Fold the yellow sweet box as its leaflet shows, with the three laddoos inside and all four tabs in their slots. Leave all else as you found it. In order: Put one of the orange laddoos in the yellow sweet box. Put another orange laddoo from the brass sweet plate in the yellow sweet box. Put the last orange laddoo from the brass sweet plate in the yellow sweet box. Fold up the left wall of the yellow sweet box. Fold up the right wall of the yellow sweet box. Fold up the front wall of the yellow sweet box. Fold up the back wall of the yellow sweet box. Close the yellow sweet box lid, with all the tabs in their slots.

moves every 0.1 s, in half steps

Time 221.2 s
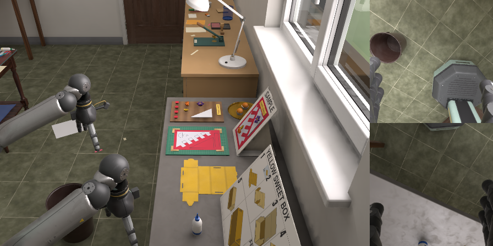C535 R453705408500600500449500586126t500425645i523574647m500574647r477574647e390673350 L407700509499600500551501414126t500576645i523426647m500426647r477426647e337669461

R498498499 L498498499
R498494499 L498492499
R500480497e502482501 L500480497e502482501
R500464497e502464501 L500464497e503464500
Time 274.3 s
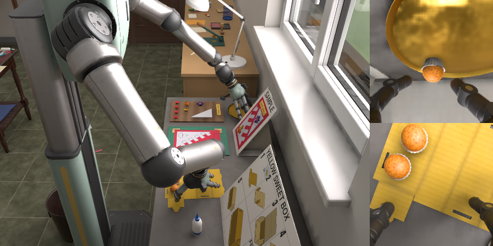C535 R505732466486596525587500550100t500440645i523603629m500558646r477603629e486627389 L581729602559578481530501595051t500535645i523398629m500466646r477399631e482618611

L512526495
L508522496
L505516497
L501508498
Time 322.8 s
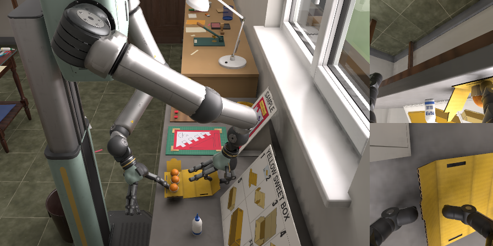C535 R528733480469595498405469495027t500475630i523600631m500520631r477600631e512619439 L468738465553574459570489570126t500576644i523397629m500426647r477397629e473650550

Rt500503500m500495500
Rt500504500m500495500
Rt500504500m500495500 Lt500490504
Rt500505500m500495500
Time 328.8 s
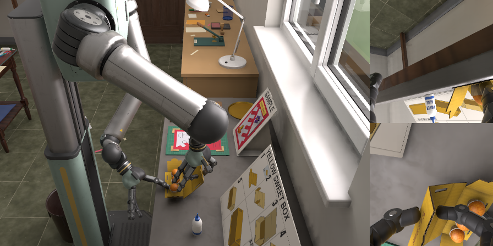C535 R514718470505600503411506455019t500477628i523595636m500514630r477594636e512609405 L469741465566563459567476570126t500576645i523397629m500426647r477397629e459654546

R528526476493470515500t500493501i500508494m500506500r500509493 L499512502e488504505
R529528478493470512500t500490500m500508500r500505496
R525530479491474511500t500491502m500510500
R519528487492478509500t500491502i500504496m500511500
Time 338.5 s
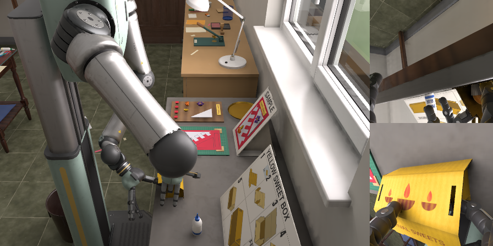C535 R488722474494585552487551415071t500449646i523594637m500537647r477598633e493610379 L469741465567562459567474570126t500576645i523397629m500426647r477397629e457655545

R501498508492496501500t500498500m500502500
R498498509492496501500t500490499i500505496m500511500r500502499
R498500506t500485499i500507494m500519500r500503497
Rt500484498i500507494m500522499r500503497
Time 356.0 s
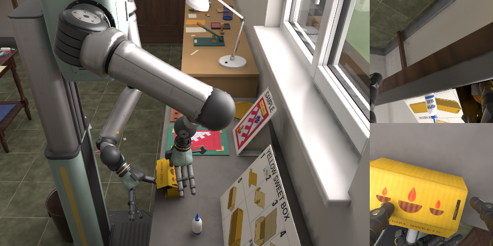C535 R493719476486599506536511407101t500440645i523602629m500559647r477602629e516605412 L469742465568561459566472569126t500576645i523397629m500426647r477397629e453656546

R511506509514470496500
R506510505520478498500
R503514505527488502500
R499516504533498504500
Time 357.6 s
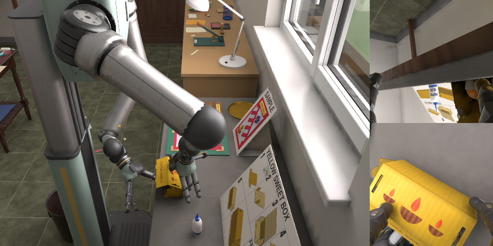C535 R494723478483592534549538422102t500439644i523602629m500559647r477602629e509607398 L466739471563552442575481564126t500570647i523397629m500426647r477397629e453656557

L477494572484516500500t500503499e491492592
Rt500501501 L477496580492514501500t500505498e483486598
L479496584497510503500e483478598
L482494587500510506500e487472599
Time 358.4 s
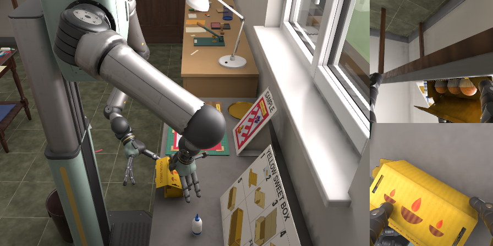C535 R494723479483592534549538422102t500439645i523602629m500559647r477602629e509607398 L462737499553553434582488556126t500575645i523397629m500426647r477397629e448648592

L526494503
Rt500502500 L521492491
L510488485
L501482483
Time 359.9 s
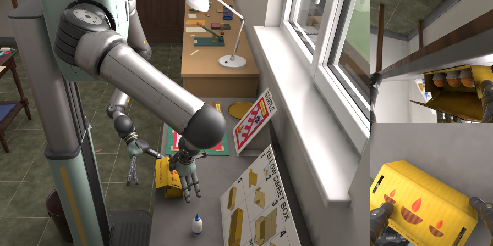C535 R494723479483592534549538422101t500440645i523602629m500559647r477602629e509607398 L466733494553553434582488556126t500576645i523397629m500426647r477397629e450647593

hold
R497500500498500499500 L500500497
R496502502497500497500
R496502502496498499500 L500500497
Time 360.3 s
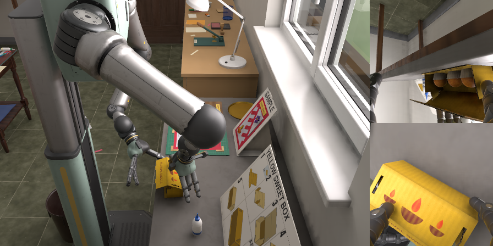C535 R494724479484593533550537421101t500440645i523602629m500559647r477602629e509607398 L466733493553553434582488556126t500577644i523397629m500426647r477397629e450647593

R496502502496498499500 L498500496t500499501
R499500502497500497500
R497500500
Lt500498501
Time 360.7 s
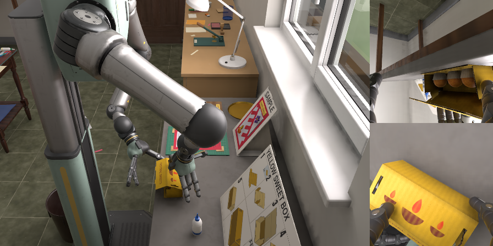C535 R494724479484594531550535421101t500440645i523602629m500559647r477602629e510607399 L466733493553553434582488556126t500577645i523397629m500426647r477397629e450648593

hold
Lt500498501
hold
Lt500498501
L500498497
hold
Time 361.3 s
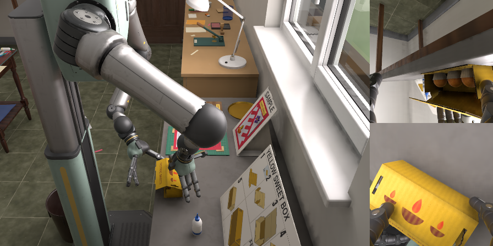C535 R494724479484594531550535421101t500440645i523602629m500559647r477602629e510607399 L466733493553553434582488556126t500576645i523397629m500426647r477397629e450648593

R498500499498498499500
R498500499497498497500
R499502502495498496500 L500500497
hold
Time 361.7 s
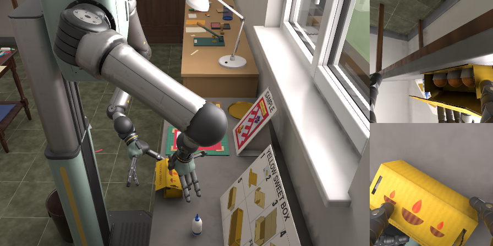C535 R494724479485594530552533421101t500440645i523602629m500559647r477602629e510607400 L466733493553553434582488556126t500575645i523397629m500426647r477397629e450648592

R497502500497500497500
R496502499497500497500t500500501
R496502499497500497500
Lt500499500
hold
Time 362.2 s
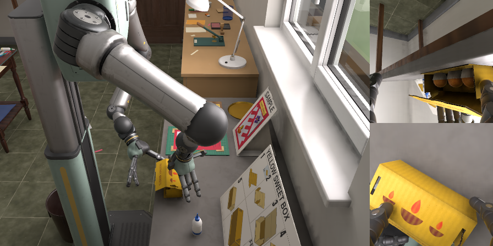C535 R494724479486595529552532420102t500439645i523602629m500559647r477602629e511607401 L467733492553553434582488556126t500575645i523397629m500426647r477397629e450648592

Rt500502500
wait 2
R497502500500500500500t500502500
R497500500502500501500
R500498500503500503500 L499498502
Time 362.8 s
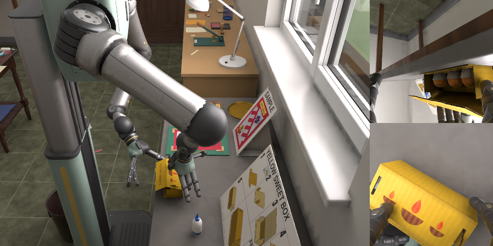C535 R494724479485594529551533421101t500440645i523602629m500559647r477602629e510607400 L467733492553553434582488556126t500575645i523397629m500426647r477397629e450648592

Rt500502500 L497498503
Lt500501500
R498498499500500500500
hold
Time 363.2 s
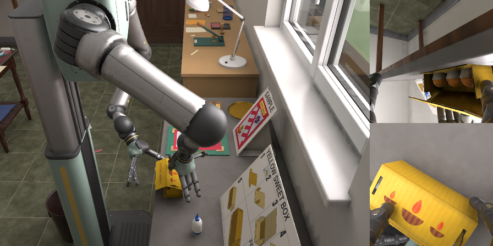C535 R494724479484594531551534421101t500441645i523602629m500559647r477602629e510607400 L466733493553553434582488556126t500576645i523397629m500426647r477397629e450647593

hold
hold
Rt500500501
hold
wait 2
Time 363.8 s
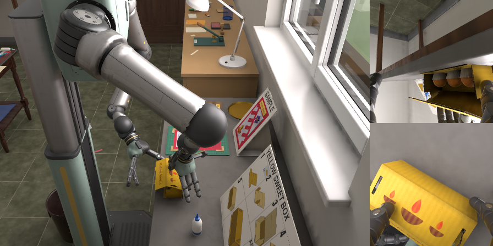C535 R494724479484594531551534421101t500441646i523602629m500559647r477602629e510607400 L466733493553553434582488556126t500576645i523397629m500426647r477397629e450647593

R497502500498500499500
R497502500497500497500
R496502502495500496500t500500499
R496502502495498496500
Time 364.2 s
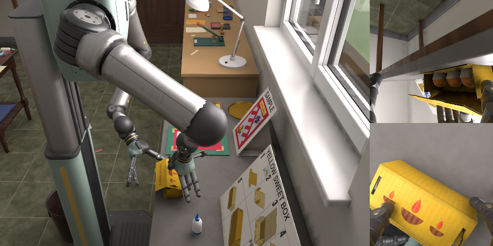C535 R494724479486595529552532420101t500440645i523602629m500559647r477602629e510607400 L466733493553553434582488556126t500576645i523397629m500426647r477397629e450647593

R496502502497498497500
R499502502497500497500
Rt500499500
hold
hold
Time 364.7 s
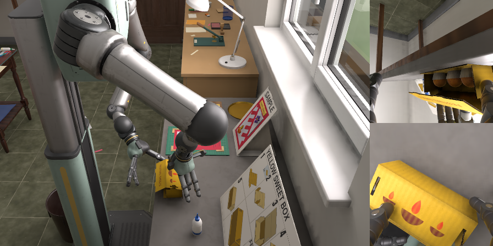C535 R494725479487595527552530420102t500440645i523602629m500559647r477602629e511608402 L466733493553553434582488556126t500576645i523397629m500426647r477397629e450647593

R497500500498502499500 L495496509502498501500
R496502499 L490490518503498505500
R494502498497504497500 L482480519505496509500
R494504498 L477472512507494514500
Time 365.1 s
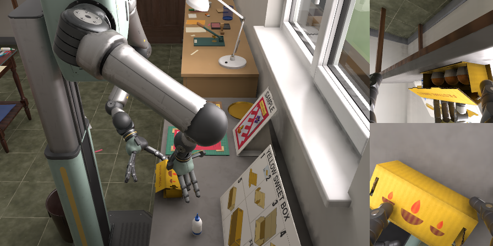C535 R493725479488596526551529419102t500439645i523602629m500559647r477602629e511608402 L464730496552558437581490558126t500576645i523397629m500426647r477397629e450646596

R496502499498504499500t500501500 L466462500510490519500e499492517
R496502499 L458458488512488523500e495498506
L463462464511488525500
R498500499498500499500t500501501 L475472437512488526500
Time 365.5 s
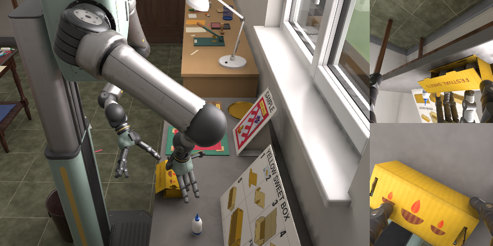C535 R493725478489596526549528418102t500439645i523602629m500559647r477602629e510608402 L456722491545571446577499564126t500576645i523397629m500426647r477397629e449646597

L488484414512488526500
R498500499 L498494402510490522500
L503502400506494515500e504534412
Rt500502500 L502506405504496508500e504526412
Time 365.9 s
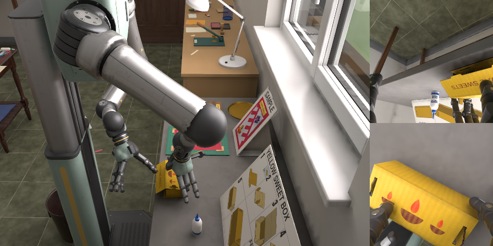C535 R493725478489596526549528418102t500439645i523602629m500559647r477602629e510609402 L456722471538580454572506569126t500576645i523397629m500426647r477397629e447653580

L499508413
L498508425
L501512443
L505512460
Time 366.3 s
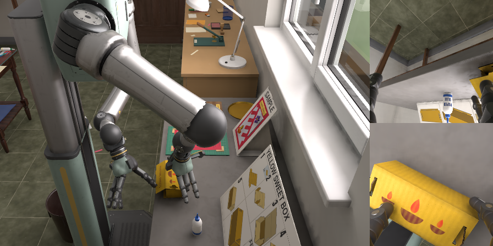C535 R493725478489596526549528418102t500439645i523602629m500559647r477602629e510608402 L456724456537581455572505569126t500576645i523397629m500426647r477397629e446657565

Rt500502500 L507512480
L508512494
L512510502
L516508503
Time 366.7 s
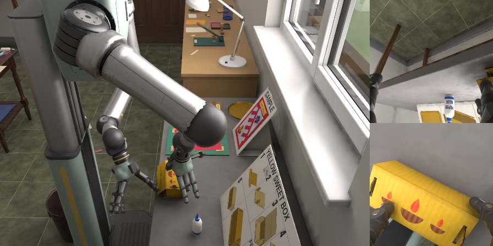C535 R493725478489596526549528418101t500440645i523602629m500559647r477602629e510608402 L459727454537581455572506569126t500576645i523397629m500426647r477397629e446657562

L517506504
L519504503
L519504503
L519502503
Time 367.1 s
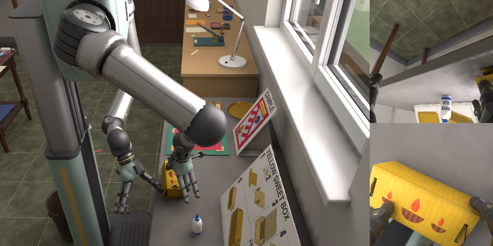C535 R493725478489596526550528418101t500441645i523602629m500559647r477602629e510608402 L463728454537581455572506569126t500575646i523397629m500426647r477397629e447657563

L517500501t500501499
Rm500499500 L513498500
L507498501
Rt500499500 L503498500t500503499
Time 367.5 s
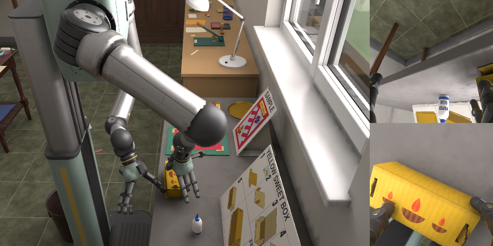C535 R493725478489596526550528418101t500441645i523602629m500560646r477602629e511608402 L465728454537581455572506569126t500574645i523397629m500426647r477397629e448656564

Rm500498500
Lt500503499
Rm500497500 Lt500503498
Rm500497501 Lt500504498
hold
L502500501
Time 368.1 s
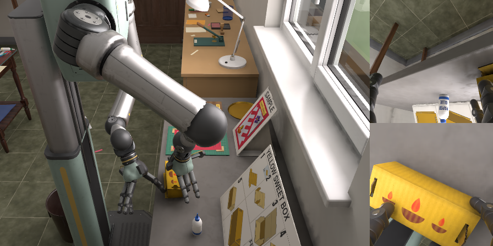C535 R493725478489596526550528418101t500441645i523602629m500559646r477602629e511608402 L465728454537581455572506569126t500574645i523397629m500426647r477397629e448656564

Rt500499501 L504500501t500504498
L506500502t500504498
L506500502
R496500502497502500500t500499500m500496500 L506502502t500505498
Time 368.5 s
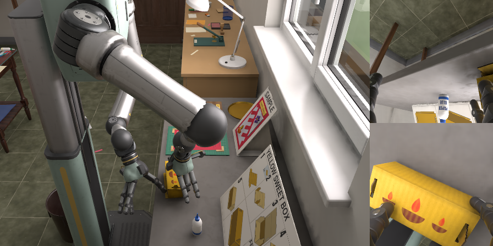C535 R494725478489596526550528418102t500440646i523602629m500559647r477602629e511608402 L466729454537581455572506569126t500574645i523397629m500426647r477397629e448656564

R495502503496502499500 L503506503
R493504502496502499500 L503508503
R493504502494502498500 L503506503
R493504502t500500499m500496501 L503504503t500506498
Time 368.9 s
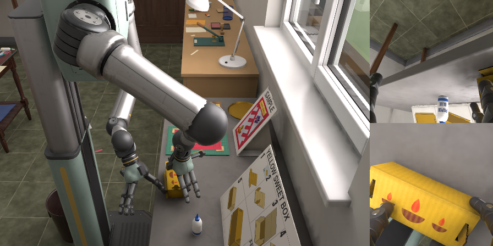C535 R494726478491597524550525417102t500439645i523602629m500559646r477602629e511609404 L466730454537581455572506569126t500574645i523397629m500426647r477397629e448657564

R493504502496504499500 L502504501
R492504501496504499500 L502504501
R492504501494502498500 L503504503t500506497
R492506501t500501500 L503504503
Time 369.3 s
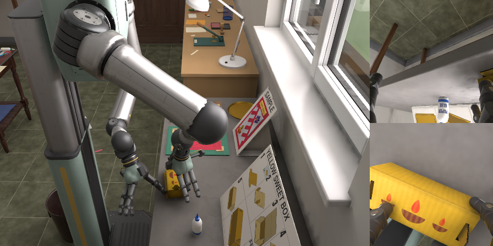C535 R494726479493598521550522416103t500439644i523602629m500559647r477602629e512609406 L466731454537581455572506569126t500575646i523397629m500426647r477397629e448657563

R492506501494502500500
R492506501494504500500 L503500503
R492508501494504498500t500502501m500496501 Lt500506497
hold
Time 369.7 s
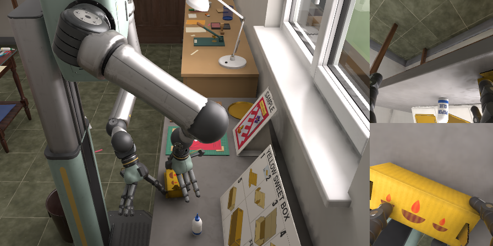C535 R494726479493598519550520416103t500438644i523602629m500559647r477602629e512610407 L466731454537581455572506569126t500575645i523397629m500426647r477397629e448657563

R499500502500500500500 L499498502500500500500
Rt500503501 Lt500506497
Rt500503501
hold
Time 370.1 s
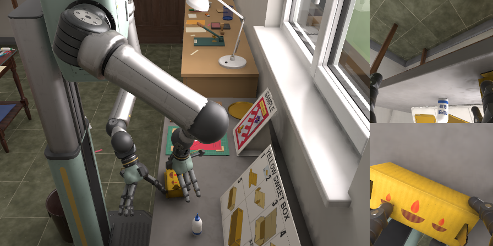C535 R494726479493598520550521416101t500439645i523602629m500558647r477602629e512609406 L466731454537581455572506570126t500577644i523397629m500426647r477397629e448657563

Lt500504498
Rt500503501
R497498500m500498500 L499498502t500503499
R500492500t500503501 L493498499
R503484503t500503501 L484496500t500502499
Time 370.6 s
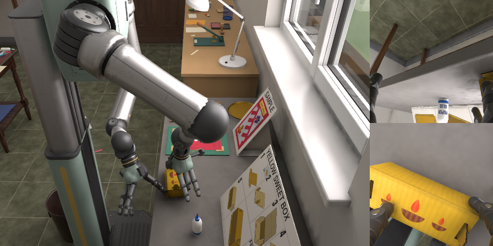C535 R494726479493598520550520416100t500440645i523602629m500557647r477602629e512609406 L465731454537581455572506570126t500578644i523397629m500426647r477397629e447657563

R507474501 L476492504
R508466499t500499500m500501500 L471488510t500498501
R508456494t500498499 L469480518t500497502
R506448490m500502500 L468470528
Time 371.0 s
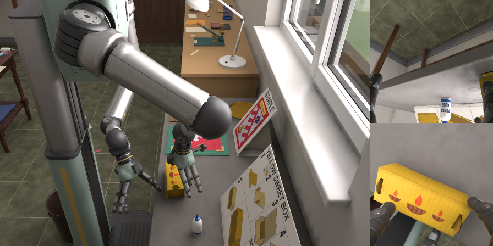C535 R496719478493598519550520416098t500441646i523602629m500557647r477602629e513605404 L460728456537581455572506569126t500578644i523397629m500426647r477397629e446657565

R504440483 L472462539t500497501
R499438476 L476456545
R496440468 L480454546
R493450468 L487458541
